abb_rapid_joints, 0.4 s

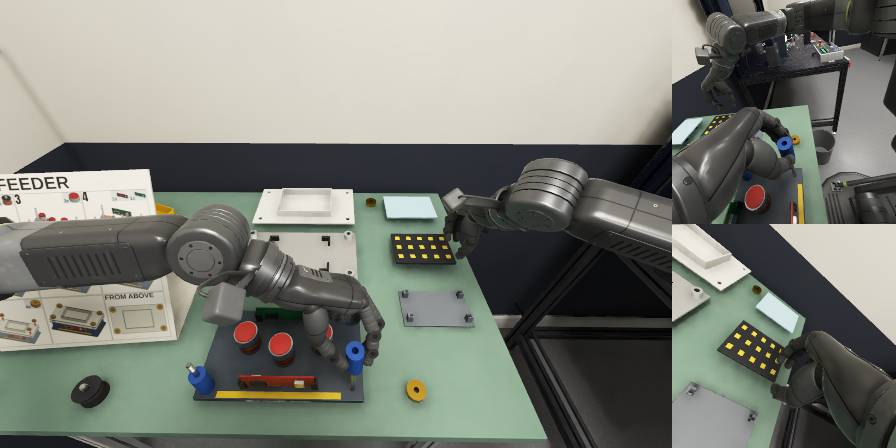R joints 99 58 -90 113 61 -69 60, 530 -235 91, 0 4 -100, 100 0 0, 32, tips 15 23 125, 24 70 126, 6 70 125, -10 41 66, -21 39 60. L joints 98 44 -90 128 109 -40 13, 293 -20 129, -39 -28 -88, -33 93 -15, 15, tips 15 -32 124, 24 -61 125, 6 -62 125, -10 -43 56, -22 -42 51. Torso joints 217. Base. Head 1 35. Camera 139 0 490, 75 1 -66, 1 -100 0
T_ROB_R: MoveAbsJ [98.8,58.2,-89.8,112.7,61.4,-69.4,60.5], vmax, fine, tool0;
T_ROB_R: g_MoveTo 32.1;
T_ROB_R: Set_thumb [14.9,23.0,124.5];
T_ROB_R: Set_index [24.2,70.3,125.6];
T_ROB_R: Set_middle [5.9,70.1,125.2];
T_ROB_R: Set_ring [-9.8,40.6,65.9];
T_ROB_R: Set_little [-21.1,38.7,59.8];
T_ROB_L: MoveAbsJ [97.7,43.7,-89.6,127.7,108.5,-40.1,12.6], vmax, fine, tool0;
T_ROB_L: g_MoveTo 14.9;
T_ROB_L: Set_thumb [14.9,-31.5,123.8];
T_ROB_L: Set_index [23.7,-60.9,124.9];
T_ROB_L: Set_middle [6.1,-61.9,124.7];
T_ROB_L: Set_ring [-9.8,-43.1,56.1];
T_ROB_L: Set_little [-21.7,-41.7,50.7];
Set_torso [216.6];
Set_base [0.0,0.0,0.0];
Set_head [0.7,34.9];

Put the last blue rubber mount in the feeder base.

T_ROB_R: g_MoveTo 32.3;
T_ROB_R: Set_thumb [15.0,23.1,124.5];
T_ROB_R: Set_index [24.2,70.0,125.5];
T_ROB_R: Set_ring [-9.9,40.8,65.5];
T_ROB_R: Set_little [-20.9,38.6,59.9];
T_ROB_L: MoveAbsJ [96.8,43.6,-90.1,127.7,107.6,-39.6,12.4], vmax, fine, tool0;
T_ROB_L: g_MoveTo 0.3;
T_ROB_L: Set_thumb [15.5,-44.6,119.9];
T_ROB_L: Set_index [22.7,-54.6,122.9];
T_ROB_L: Set_middle [5.4,-55.1,122.0];
T_ROB_L: Set_ring [-10.0,-42.6,56.0];
T_ROB_L: Set_little [-21.0,-40.9,51.1];
Set_base [0.1,-0.1,0.0];
